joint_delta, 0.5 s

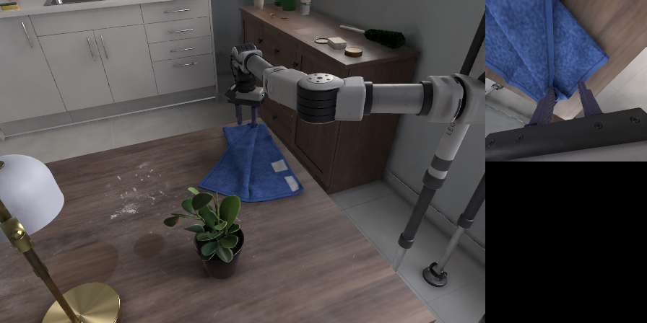R joints 24 87 91 67 92 88 40, 586 -536 782, 0 0 -100, 76 -65 0, 40. Torso joints 558. Camera 914 356 1321, -26 -76 -60, -94 35 -3

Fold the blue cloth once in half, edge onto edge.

R424538478540473535636494
